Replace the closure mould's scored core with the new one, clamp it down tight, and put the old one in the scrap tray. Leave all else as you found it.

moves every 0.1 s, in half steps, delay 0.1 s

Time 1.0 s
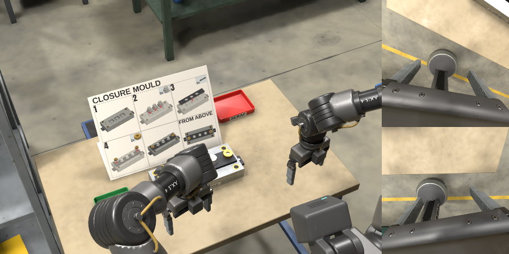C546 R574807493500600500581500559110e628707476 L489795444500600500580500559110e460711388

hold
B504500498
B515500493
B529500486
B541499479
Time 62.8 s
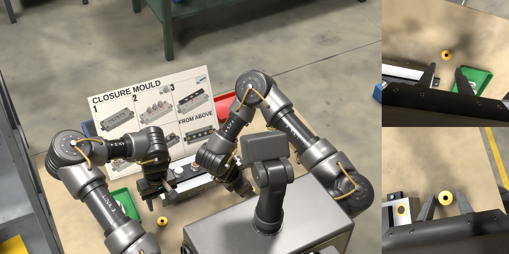C546 R539851514548585522541500409046e539747522 L465838487500600499409500459046e417744459

R481428507497500505500e525420477
R462438513495500512509e532436488
R432454525489500523500e538458503
R410470537487500530508e537476509
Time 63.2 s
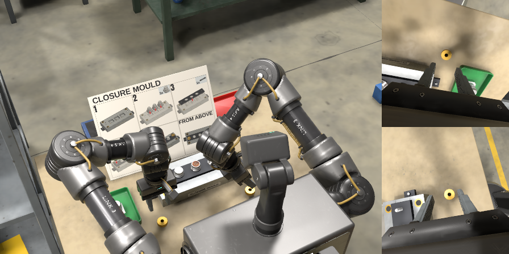C546 R531838517540590518541500409055e545734520 L465838487500600500409500459046e417744458

R395478542485500532500e530490513
R391480541484500535507e524502515 L500500500
R388480540484500537500
R392484539484500535504
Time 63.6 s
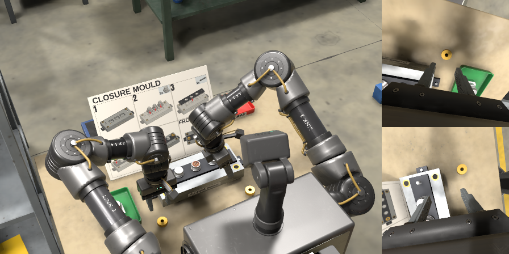C546 R512834524521597509541500409070e550733522 L465838487500600499409500459046e417744458

R408498535487500530500
R429516528492500525500
R458540514496500516500
R483558504498500507500
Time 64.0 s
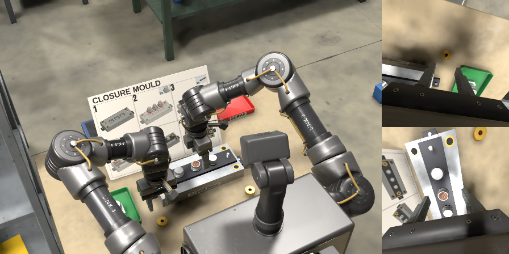C546 R494836531501600500541500409074e550739525 L465838487500600499409500459046e417744458

R496562499
R500554498
R500536498
R500520498
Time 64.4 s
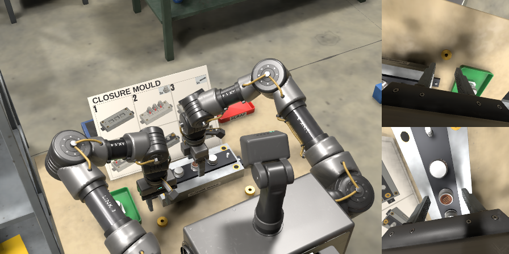C546 R493846531500600500541500409074e548747528 L465838487500600499409500459046e417744458

hold
hold
hold
R500500500500500500460
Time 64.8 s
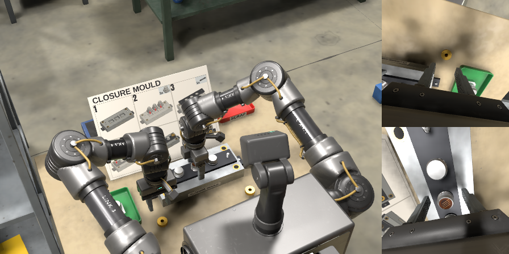C546 R493848531500600500541500409074e548748528 L465838487500600499409500459046e417744458

R500500500500500500460
R500500500500500500460
hold
R500500500500500500460
R500500502500500500490
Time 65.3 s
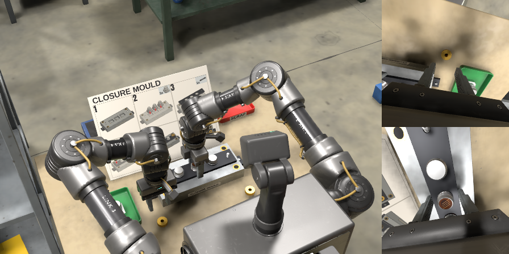C546 R493848531500600500541500409058e548748528 L465838487500600500409500459046e417744458

R500500502500500500490
R500500502500500500490
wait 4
R500492500
R500482500
R498464500
R498446500
R500438502
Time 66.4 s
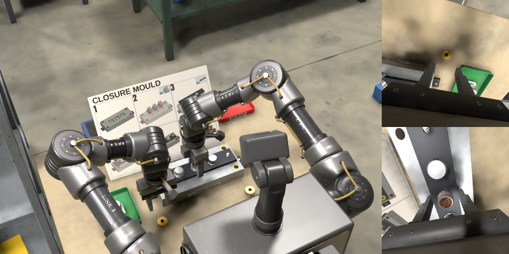C546 R493843531501600499541499409058e548745527 L465838487500600499409500459046e417744458

R509442504
R532456513
R557462523
R585474535e579474522 L504500501
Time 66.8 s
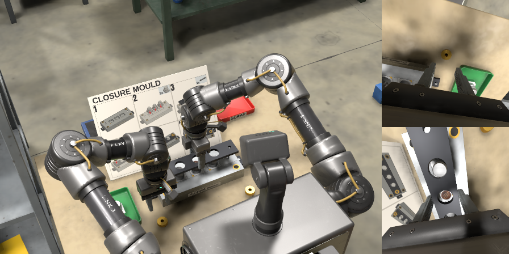C546 R499835533500600500542500409058e556738528 L464838487500600499409500459046e417744458

R601486541e591480525 L508498506
R609494543e596488524 L520496524
R609492543e602492520 L532492546
R609492541e606508519 L546490569
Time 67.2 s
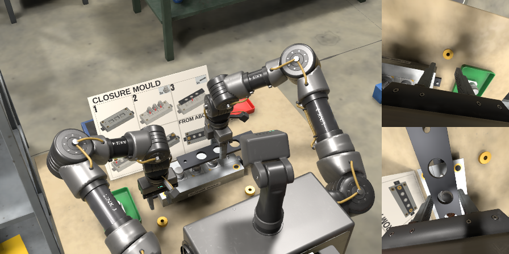C546 R520834543500600500542500409058e576736533 L468838493500600499409500459046e421744462

R609494541e605512515 L556486583502500501500
R611496541500502500500e606518511 L563486589
R609494541e605520507 L564484591
R604492538e595516499 L561486590
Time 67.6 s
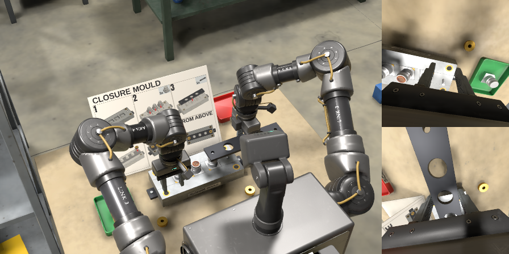C546 R540834550500600500541500409058e598740536 L479835508500600500409499459046e438743472

R598492538e584508492 L559488590
R575492529e561502489 L555496581
R548492519e537500491 L545508565
R520490507e516498496 L527530541
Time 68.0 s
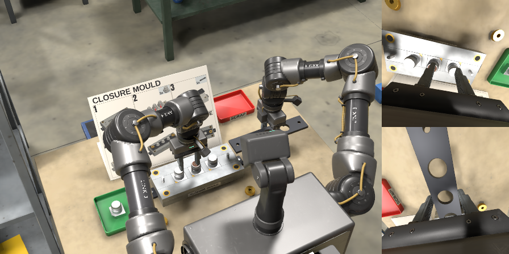C546 R559834558499600500541500409058e612742535 L492834528500600499409499459046e457746479

R504492501e504496499 L511550520
Re498496499 L501556506
L498552499
L500534498
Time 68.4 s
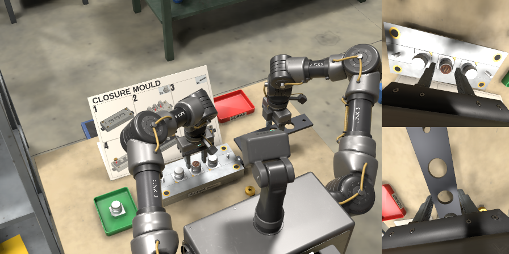C546 R560834559500600500541500409058e612742534 L493845531500600500409500459046e461754482

L501516498
hold
hold
L498498499
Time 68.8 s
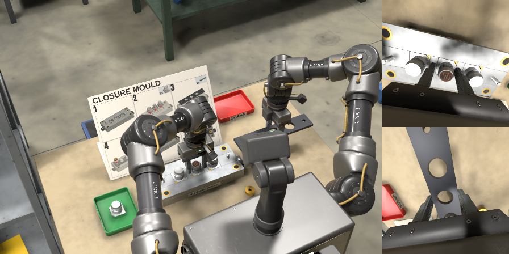C546 R560834559500600500541500409058e612742534 L493847531500600500409500459046e460756482

L498498499500500500460
L500498498500500500460
L500498498500500500460
L500500498500500500460
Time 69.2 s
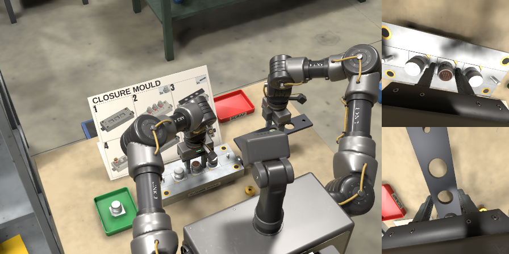C546 R560834559500600500541500409058e612742534 L493847531500600500409500459034e460756482

L500500498500500500466
hold
R500492498
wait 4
R500490498
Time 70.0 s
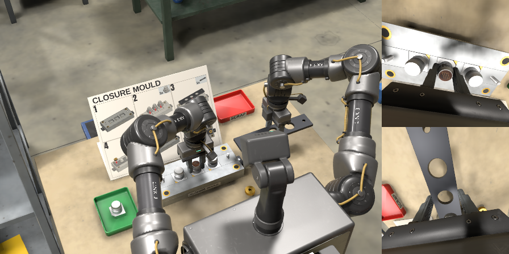C546 R560834558500600500541500409058e612742534 L493847531500600500409500459033e460756482

hold
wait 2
L500492498
L500484498
R499492496 L500468500
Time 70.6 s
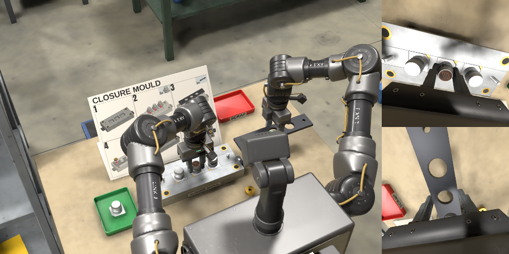C546 R560834559500600500541500409058e612742534 L493847531500600500409499459033e461755482

L501456498
L508452490
L515458478
L530472455
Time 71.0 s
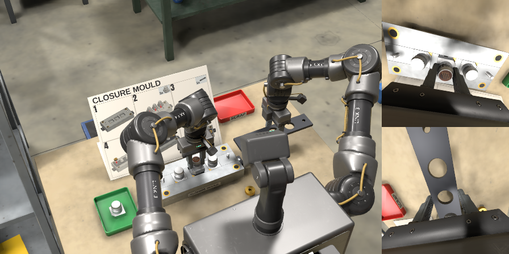C546 R560834558500600500541500409058e612742534 L495839529499600500409499459033e460750481

L546488437
L559500422e495492497
L561508415e502496500
L555516423e507506504
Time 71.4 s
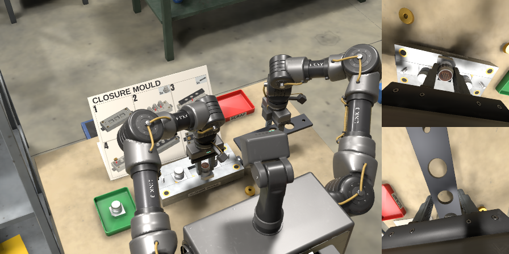C546 R560834558500600500541500409058e612742534 L504838517499600500409500459033e459748480

L546526435e512518507
L529540460e511528510
L516552480e509538510
L506550492e505536511
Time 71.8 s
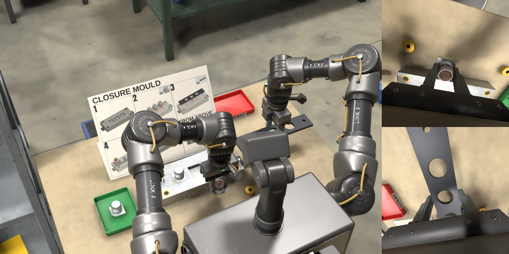C546 R560834558500600500541500409058e612742534 L512847506499600500409499459033e462754482

L501540496e504530507
L500522498e501516504
L499510496e500510502
L500498498
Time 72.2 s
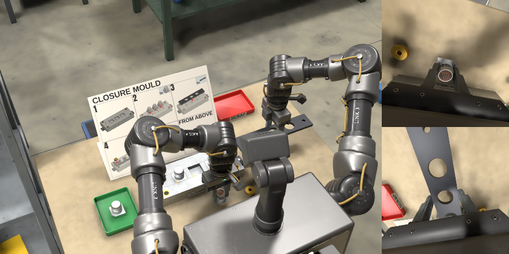C546 R560834558500600500541500409058e612741534 L513854506500600500409499459033e462759483

hold
hold
R500492498 L499500496500500500515
L499500496500500500513
hold
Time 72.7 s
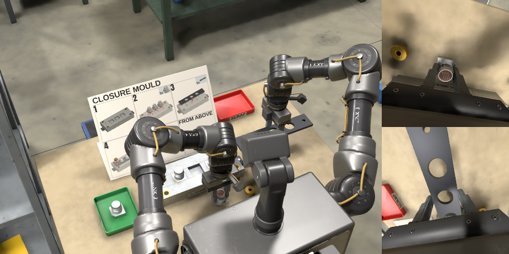C546 R560834558500600500541500409058e612741534 L513854506500600500409500459040e462759483

hold
L500498498
L500486498
L500468498
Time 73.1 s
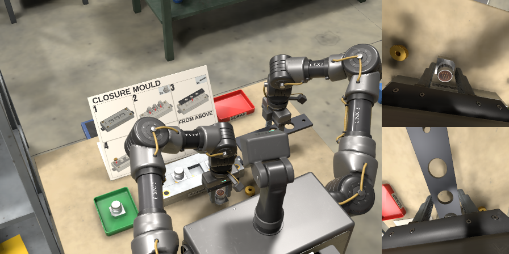C546 R560834558500600500541500409058e612742534 L513853506500600500409500459046e462758483

L497446497
L489430497
L469432493
L444448491e449456476
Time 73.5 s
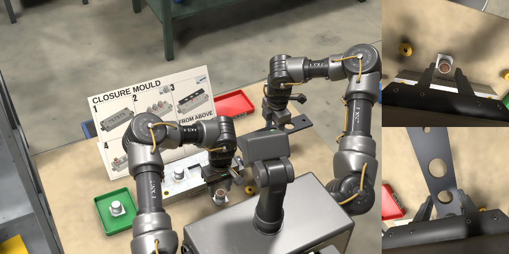C546 R560834558500600500541500409058e612742534 L511843506500600500409500459046e458750480

L415468488e425468471
L394482487500500500504e409480465
L385488485e404488462
L385488485e407488457
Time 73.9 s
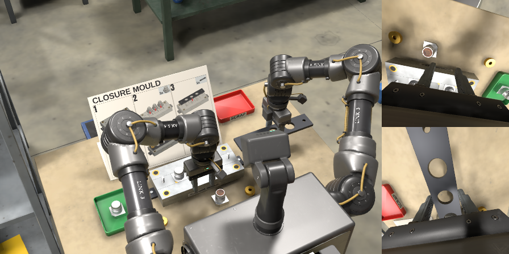C546 R560834558500600500541500409058e612742534 L490836503500600500409500459050e441745473

L385488483500500500497
L388492482
L385498483
L385504485
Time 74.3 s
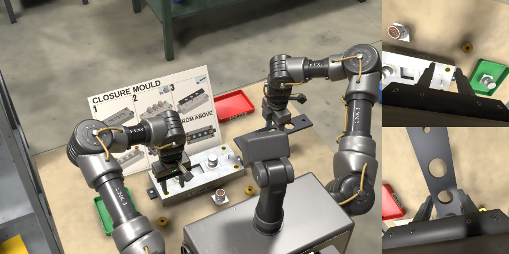C546 R560834558500600500541500409058e612742534 L470835500500600500409500459047e422744463

L383508486
L385508485e437504444
L389508484e445502446
L397506484
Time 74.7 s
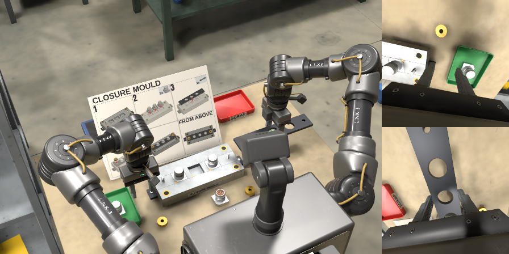C546 R560834558500600500541500409058e612742534 L446836498500600500409500459047e409745451

L419506487
L447504493
L474502496
L491498498
